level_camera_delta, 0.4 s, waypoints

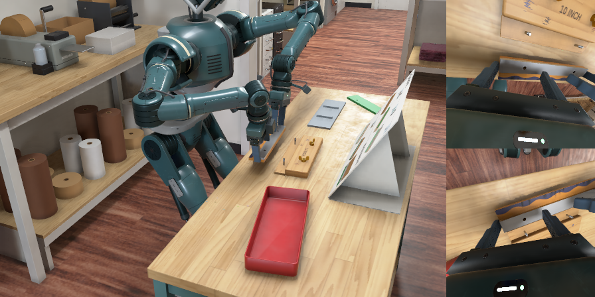R 102 696 1341, 10 96 27, 35 -29 89, 86. L 165 698 1502, -10 96 -27, -35 -28 -89, 87. Base. Camera 760, -1 46 89, 100 3 0

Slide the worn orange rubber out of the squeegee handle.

R490519510502499499498 L484518500497500501498 B500500500
